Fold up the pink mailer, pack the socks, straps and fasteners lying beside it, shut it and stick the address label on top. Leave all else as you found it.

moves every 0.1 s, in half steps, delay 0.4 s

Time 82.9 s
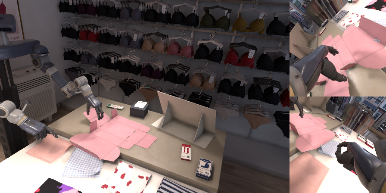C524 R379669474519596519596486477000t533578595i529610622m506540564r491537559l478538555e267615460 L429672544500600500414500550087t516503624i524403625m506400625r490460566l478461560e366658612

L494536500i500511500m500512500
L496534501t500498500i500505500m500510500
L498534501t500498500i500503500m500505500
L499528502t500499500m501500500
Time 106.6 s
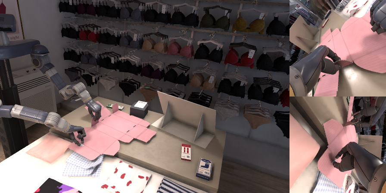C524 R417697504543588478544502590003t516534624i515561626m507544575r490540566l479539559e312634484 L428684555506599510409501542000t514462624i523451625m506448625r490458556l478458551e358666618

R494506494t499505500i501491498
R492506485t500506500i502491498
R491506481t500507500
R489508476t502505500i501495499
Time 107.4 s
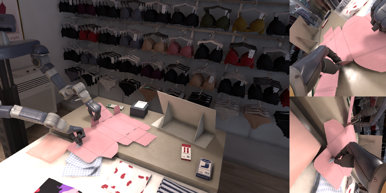C524 R416697502543588478543502590000t513544625i516556627m506544575r490540566l479539559e311634483 L428684554506599510409501543000t515462624i523451625m506448625r490458556l478458551e358666618

Rm500500497r500500497l501501497 Lt505470486i496514493
Ri503482494m500500497r500500497
Rm500500497r500500497l500500498
Rt501503499i501490497m500500497r500500497l500500498
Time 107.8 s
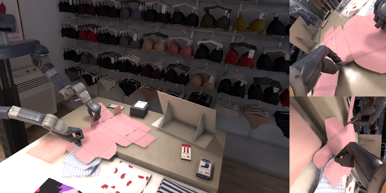C524 R415697498543588477543502590000t515547624i516556627m506544572r490540563l479539557e310635482 L428684555506599510409501542000t515462624i523451625m506448625r490458556l478458551e358666617

Rt500502498r500501499l500501499
Rm500500501r499501501l500501501
Rt501505498m500500502r499501502l500500502
Rt501510497i502488496m500500501r500501501l500500501
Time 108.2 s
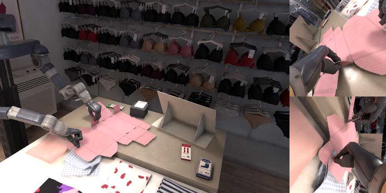C524 R415697497542588477544502590000t515545625i517554626m506544568r490540560l479540554e309635482 L428684555506599510409501542000t515462624i523451625m506448625r490458556l478458551e358666618

Rm500500498r500501498l500500499
Rt501509497i502489496m500500497l500501498
Rt501508497i501490496
Ri501491497
Rt501501500i500499500m500500503r500500502l501499502
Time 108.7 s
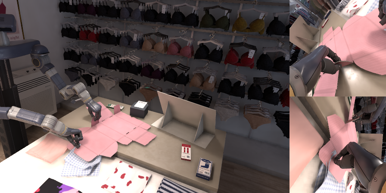C524 R415698497542588477544502590000t515543624i517553626m506544568r490541561l478540555e310635482 L428684555506599511409501542000t514462624i523451625m506448625r490458556l478458551e358666618

Rm500500505r500499504l501498504
Rt501509497i501492497m500500505r500499504
Rt501511497i502490497m500500501r500500501l501500500
Rt501511496i502489496m500500497r500501498l500501498
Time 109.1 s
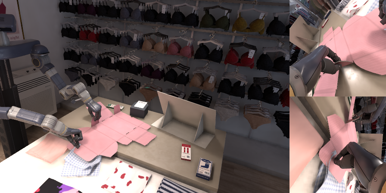C524 R415698497542588477544502590000t514542625i517551625m507544566r490542559l478541553e310635482 L428684555506599510409501542000t514462624i523451625m506448625r490458556l478458551e358666618

Ri502488496r500500497
Rt501509497i501489496m500500497r500500497l500500498 Li497513494
Rm500500497r500501497l500501498
Rt502508497i502491497m500501498r500501498
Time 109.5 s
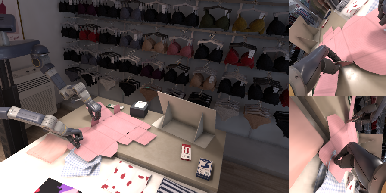C524 R415697497542588477544502590000t514542625i516553626m506544570r490541562l479539556e310635482 L428684555506599510409501542000t514462624i523451625m506448625r490458556l478458551e358666618

Rt501502499i500499500m500500502r500500502l500500501
Rm500500505r500499505l501499504
Rt501508498i500495498m500499506r500499505l501498505
Rt502513496i502489496m500500501r500500501l500500501
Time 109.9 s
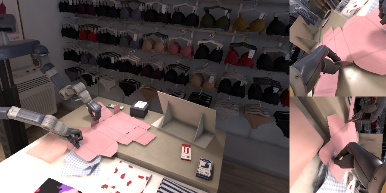C524 R415697497542588477544502590000t514541625i517551625m507544565r490542558l478541553e310635482 L428684555506599510409501542000t514462624i523451625m506448625r490458556l478458551e358666618

Rt502513496i502488496m500500497r500500497l500500498
R499496504t502511496i502489496m500500497r500500498l500500498
R499492510t501504498i501495498m500500501r500500501l501500501
R502484515t501496500i499506501m500500505r500499503l500500503
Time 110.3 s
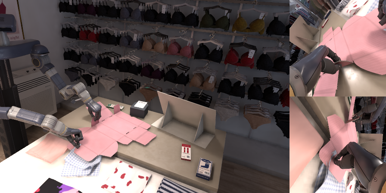C524 R415698497542588477544502590000t514542625i516552626m507543571r490541563l479539557e310635482 L428684555506599510409501542000t515462624i523451625m506448625r490458556l478458551e358666618

R502472513t501490500i498513501m500500506r500498503
R503462511t501493500i499506500r500499503e507474496
R499454504t500489500i499509499l500500502
R498452501t500496500i500502499
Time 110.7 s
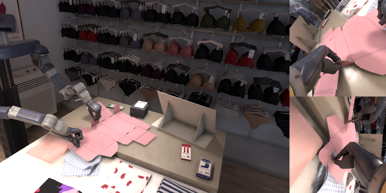C524 R415697498542588477544502590000t514542624i517552626m507544569r490541562l479540556e310635482 L428684555506599511409501542000t515462624i523451625m506448625r490458556l478458551e358666618

R498454499t500491500i500509500r500501501
R499464502l501499500
R499480502
hold
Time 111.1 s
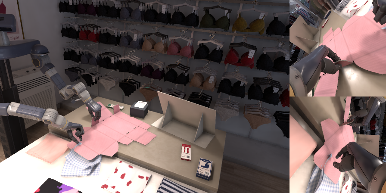C524 R416688500542588477544503590007t515531624i515563626m507544574r490540565l478540559e310630480 L428684555506599510409501542000t515462624i523451625m506448625r490458556l478458551e358666618

hold
hold
R477494487 Lt507471485
R452488471
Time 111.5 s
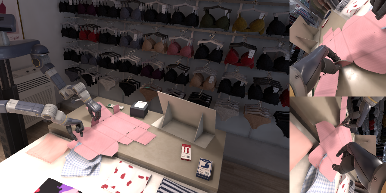C524 R416682500542588477544502590017t515524624i515570626m507544574r490540566l479539559e310626479 L428684555506599510409501542000t515462624i523451625m506448625r490458556l478458551e358666618

R433484459503506497500e435494453
R429486460508514494500
R446494471519526487500
R468506488527536481500
R482514499529542480500
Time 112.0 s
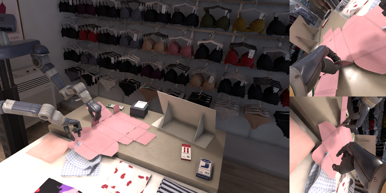C524 R412681497542588477544503590018t515524624i515570626m507544574r490540566l479539559e305626475 L429685555506599510409501542000t515461624i523450625m506448625r490458556l478458551e358666618

R487516500527544479500e451530496
R488512498525538480500e461516497
R488508498522532482500e468520501
R487508500522530484500e463558518
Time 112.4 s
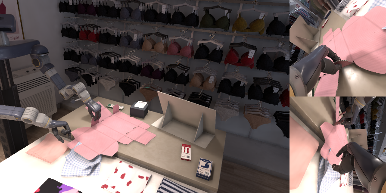C524 R400680490547586480559487580018t515524624i515570626m507544574r490540566l479539559e288630467 L428684555506599510409501542000t515461624i523450625m506448625r490458556l478458551e358666618

R488510505522530484500e456612549
R489510503522532482500e456632576
R487510500522536482500e462634605
R486512498525540480500
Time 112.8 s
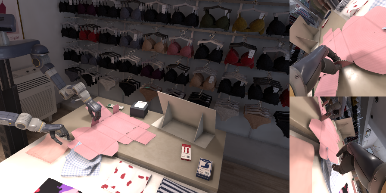C524 R398683489553583482575464555018t515524624i515570626m507544574r490540566l479539559e278635466 L428684555506599510409501542000t515461624i523450625m506448625r490458556l478458551e358666618

R487514496525542478500
R488514498525542478500
R489512501525540480500
R487514502522534484500
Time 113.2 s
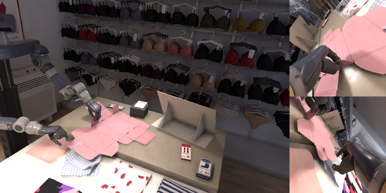C524 R395686490560578483579446528018t515524624i515570626m507544574r490540566l479539559e268662482 L428684555506599511409501542000t515461624i523450625m506448625r490458556l478458551e358666618

R487514502516526488500
R491508502 Lt506471486i497513494m499514492
R496500499501504496500
hold
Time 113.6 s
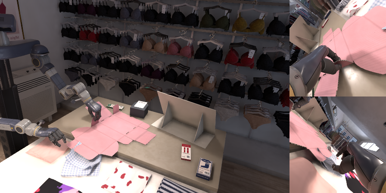C524 R393688489565573479573432491018t515524624i515570626m507544574r490540566l479539559e266681515 L428684555506599510409501542000t515461624i523450625m506448625r490458556l478458551e358666618

hold
R498498501
hold
Rt500498501i500503501m500500502
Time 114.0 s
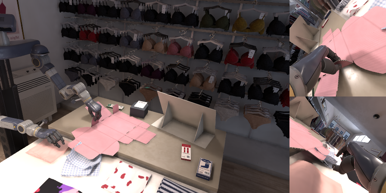C524 R392690489567571476567429477018t515524624i515570626m507544574r490540566l479539559e266683526 L428684555506599510409501542000t514461624i523450625m503448625r490458556l478458551e358666618

Rt500489502i501513502m499499514
Rt500477501i504523501m498515536
Rt500471499i507529498m497549546
Rt500475497i506522496m501559533
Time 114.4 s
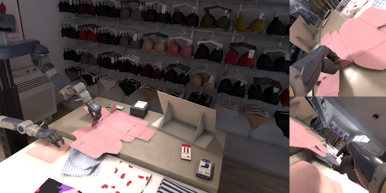C524 R392690489567570476566429477018t515524624i515570626m507544574r490540566l479539559e266683526 L428684555506599510409501542000t514461624i523450625m502449625r490458556l478458551e358666618

Ri504512497m502539513
Rm502520501 Lt505472486i497515493
Rm501509499
hold
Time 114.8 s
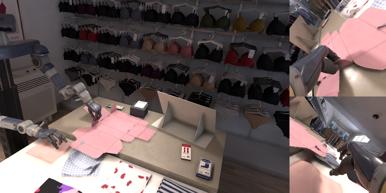C524 R392690489567570476566429477074t515497625i521599626m504573621r490540566l479539559e266683526 L428684555506599510409501542000t514461624i523450625m502449625r490458556l478458551e358666618

hold
hold
hold
R517492493t500509501i500495501m500494500
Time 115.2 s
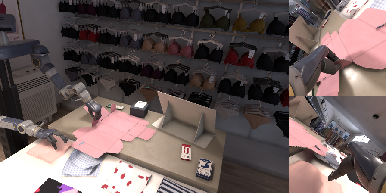C524 R392690489567570476566429477096t515488623i523606624m506605625r490540566l479539559e266683526 L428684555506599510409501542000t513461623i518449625m502449625r490458556l478458551e358666618

R534486483499502502500t500513501i500488501m500487500
R543484482499504502500t500515501i500487501m500487501
R541488481500504500500t500512500i501489500m500487500
R539494483t500513500i501489500m500488500 Lt505472487
R532502483501502498500t500513500i500489500m500488500
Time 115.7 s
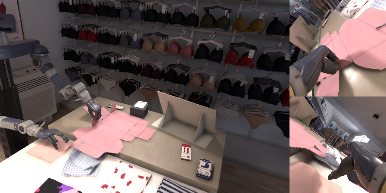C524 R394689488567570476566429477094t515493624i523602625m507603625r490540566l479539559e267683525 L428684555506599510409501542000t513461623i518449625m502449625r490458556l478458551e358666618

R527510487t500506500i500489500m500488500
R521516494t500503500i500495500m500495500
R516518495t500502500i500495500m500496500
R516522495t500503500m500498500
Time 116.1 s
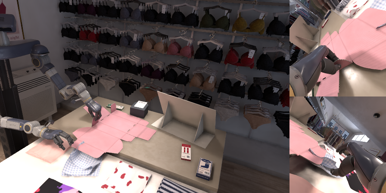C524 R404688483566571475566429475060t515510624i524586626m507586625r490540566l479539559e277681520 L428684555506599510409501542000t512461623i518449625m502449625r490458556l478458551e358666618

R519520493t500501500
R519520493t501508499i500495499m500495499r500500498l500501499
R519520493t500502500i500498500m500499500r499500500l500501500
R516518495i500501500l500500501
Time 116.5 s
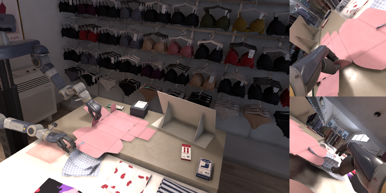C524 R409692481566570474566429475046t515516624i524577626m506577625r490540566l479539559e282679520 L428684555506599510409501542000t512461623i518449625m502449625r490458556l478458551e358666618

R509510498t500497500r500500501 Lt504472487
Rt500498500m500501500
hold
Rt500504500i500496500m500496500
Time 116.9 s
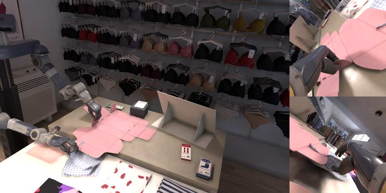C524 R413697480566570475566429475038t515521624i524573625m506574625r490540565l479540559e287678521 L428684555506599510409501542000t512461623i518450625m502449625r490458556l478458551e358666618

Rt500505500i500495500m500495500
Rt500505500i500495500m500495500
Rt500504500i500495500m500495500
Rt500504500i500495500m500495500
Ri500495500m500495500
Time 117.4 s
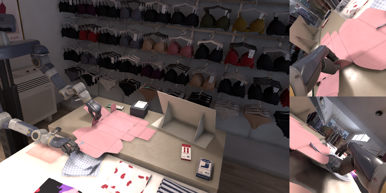C524 R414698480566570474566429475040t515519624i524575625m506574625r490540566l479539560e289677522 L428684555506599510409501542000t512461623i518450625m502449625r490458556l478458551e358666618

Rt500504500i500495500m500495500 Lt503473487
Rt500504500i500495500m500495500
Rt500504500i500495500m500495500
Rt500504500i500494500m500495500
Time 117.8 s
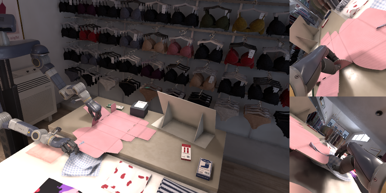C524 R414698480566570474566429475028t515525624i524568625m506567625r490540566l479539560e289677522 L428684555506599510409501542000t512461623i518450625m502449625r490458556l478458551e358666618

Rt500504500i500494500m500495500
Rt499504500i500494500m500495500
Rt499505500i500494500m500495500
Rt500505500i500494500m500495500
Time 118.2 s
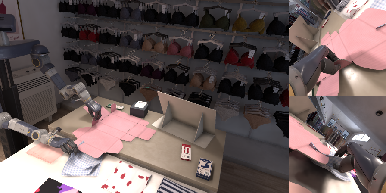C524 R414698480566570474566429475017t515529624i524561626m506561625r490540566l479539560e289677522 L428684555506599510409501542000t512461623i518450625m502449625r490458556l478458551e358666618

Rt500505500i500494499m500494500
Rt500506499i500494498m500494499
Rt500508499m500494499
Rt501514495i497493497m499493496r500500499l500500499 Lt502473487i501516493
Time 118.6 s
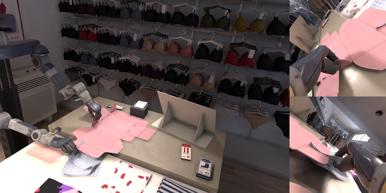C524 R414698480566570474566429475006t515534625i524554626m506555626r490540566l479539560e289677522 L428684555506599510409501542000t512461623i518450625m502449625r490458556l478458551e358666618

Rt502526490i495488495m498488493r500500497l500500497
Rt504535484i494484493m497483490l501500497 Li500515493
Rt504534485r500500497 Li497512495
Ri495484493r500500497l501501497
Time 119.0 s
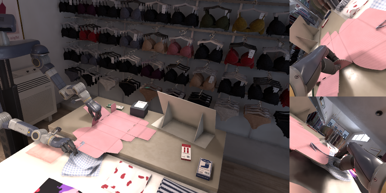C524 R414698480566570474566429475002t515534626i525550626m507552627r490540566l479539560e289677522 L428684555506599510409501542000t512461623i518450625m502449625r490458556l478458551e358666618

Rr500500497 Lt502473488i500515494
Rr500500497l500500498 Li496512494
Rr500500497l500500498
Rl500500498
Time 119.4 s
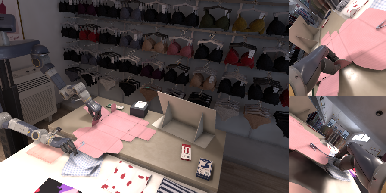C524 R414698480566570474566429475000t515535625i524549625m507551626r490540563l479539557e289677522 L428684555506599510409501542000t512461623i519450625m502449625r490458556l478458551e358666618

R497498495r500501498l500501498 Lt503473487i497514494
R495498488
R494496486r499501499l500501499
R495496484r499501499l500501499 Li500516493m503514492
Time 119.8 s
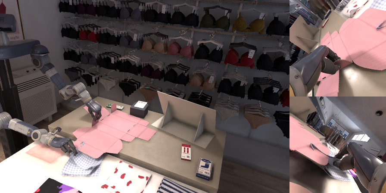C524 R414698480566570474566429475000t515535625i523549625m507551626r490540559l479540554e289677522 L428684555506599510409501542000t512461623i522450625m502449625r490458556l478458551e358666618

R493496483
R491496483r500501499
R493496481r500501499 Lt501474488i496514494m500513493
R494496479r500502499
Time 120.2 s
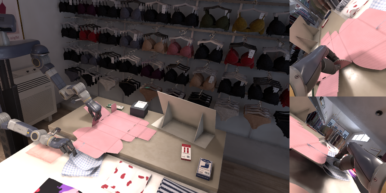C524 R414698478566570475566429475000t515535625i523549625m507551626r490541557l479541552e289677519 L428684555506599510409501542000t511461623i519449626m502448625r490458556l478458551e358666618

R495498484499502502500
R495498488 Li500517493m502514492
hold
hold
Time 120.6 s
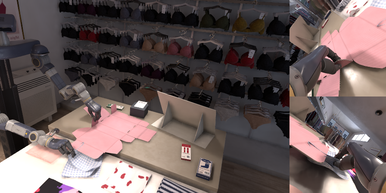C524 R413697475566570475566429475000t515535625i523549625m507550626r490542556l478542551e288677516 L428684554506599510409501542000t514461623i523449626m505448625r490458556l478458551e358666618

hold
R495502490 L499504504499498502500
R495504490 L496508499495500503500
R495506490 L495508496494500505500
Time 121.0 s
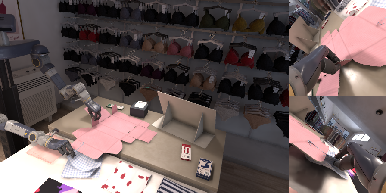C524 R413697474566571475566429475000t516535625i523549625m507550626r490543556l478542551e288676515 L428684554506599510410502543000t513462624i520449626m503449625r490458556l478458551e358666617

R496508493 L494506494494500505500
R496508493 L494506492493500504500t501472487i499515493
R496506493 L494508492493500504500
R495506494 L492508491494500505500i498514494m502512493
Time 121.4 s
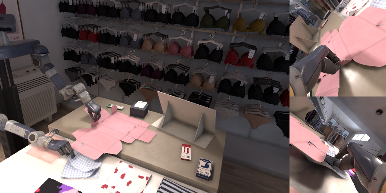C524 R413698474566571475566430475000t516535625i523549625m507550626r490543556l478542551e288676515 L428685553505600508410501543000t513462624i520450626m503449625r490458556l478458551e358666618

R495506496m497485491 L491506489494500505500t500478491i495509496m502509495
R496504499t502524490i498493497m498493494r500499502l500500501 L492502491495500503500t499492498i496503499m500503499
Rt500503497i501510500m499510498r500499504l500499503 Lt499500500i498499500m497499500
Rt500488499i502521501m499516500r500496507l501498507 Lt500502499i500497500m498498500
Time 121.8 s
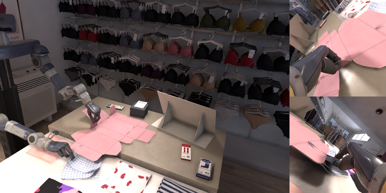C524 R412700472566571474566430475000t515535625i523549625m507550626r490543556l478542551e288676515 L427687551502600503410501543000t513462624i526451625m503450624r490458556l478458551e357667617

Rt500484499i501523499m500520500r500498507 Lt500502499i500496500m499497500
Rt500485501i500516500r500499505 Lt500503500i501494501m499496500
Rt500494501m500507500r500500502l500500502 Lt501511500i500485500m500487500r500501502l501502502
Rt500499500i499501500r500500502 Lt501514501i499483500m501484501r500502506l500501503
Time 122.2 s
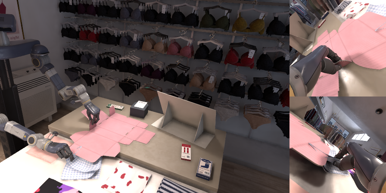C524 R412701472566571474566429475002t515536625i523551626m507553625r490542558l478541552e288676515 L425688549500600500409500542000t513464625i525450626m504449625r490458556l478458551e356667617

Lt501510500m502485500r500500505l501502506
L498498501t501505500i498492499m503492500r500501503l500501504
Lt501501500i499497500r500500502l500500503
Rm500499500 Lr500500502l500500502
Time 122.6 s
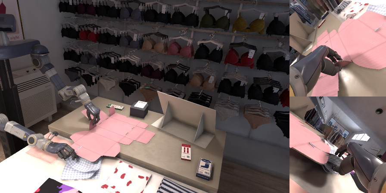C524 R412701472566571474566430475038t515520624i524573626m506573625r490540565l479539559e288676515 L425688549500600500410500543012t513469624i526442626m503443625r490458557l478459552e356667617

Lr500500502
Lr500500502
R498496501 L498494501r500500502l500500501
R490484505 L498476501r500500502
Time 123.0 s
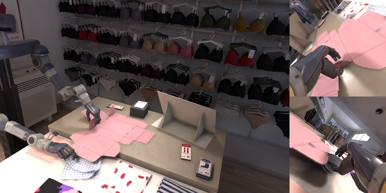C524 R412701472566571474566430475037t515521624i523573625m506573625r490540566l479540559e288676515 L425688549500600500409500543036t515479624i524428625m506428625r490459563l478460557e356667617

R483472509 L498456501
R479466508 L495444496498502499500r500501501
R481466507 L497442491496506501500
R484468504503496503500 L499452483491510502500
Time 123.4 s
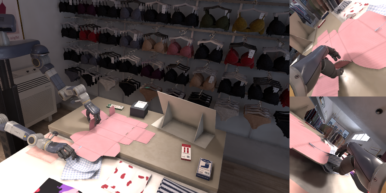C524 R412701472566571474566429475037t515521624i523573625m506572625r490540566l479540559e288676515 L425688549500600500409500543036t515479624i524428626m506428625r490459565l478461559e356667617

R486468498506492508500 L500462479487512500500
R485472493509490513500 L501468475485512500500
R487472494510488514500 L499470475485512502500
R490464493514484517500 L501472477485512502500
